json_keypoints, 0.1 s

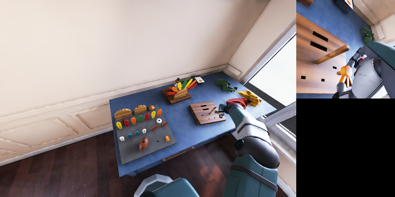R 683 451 133, 14 -12 -98, 65 76 0, 23, tips 16 21 106, 17 72 108, 6 45 63. Base. Head 70 50. Camera -33 246 855, 22 60 -77, 94 -34 0
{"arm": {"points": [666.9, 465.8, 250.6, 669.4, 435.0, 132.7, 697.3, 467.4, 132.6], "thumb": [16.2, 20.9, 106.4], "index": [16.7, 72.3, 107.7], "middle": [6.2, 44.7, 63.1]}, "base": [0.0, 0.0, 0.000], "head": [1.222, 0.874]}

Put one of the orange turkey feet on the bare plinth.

{"arm": {"points": [678.0, 463.4, 200.1, 685.2, 438.7, 82.0, 703.5, 459.2, 82.1], "thumb": [16.6, 27.3, 104.8], "index": [17.8, 65.1, 105.5], "middle": [6.1, 44.7, 63.0]}, "base": [0.2, 0.0, 0.000]}
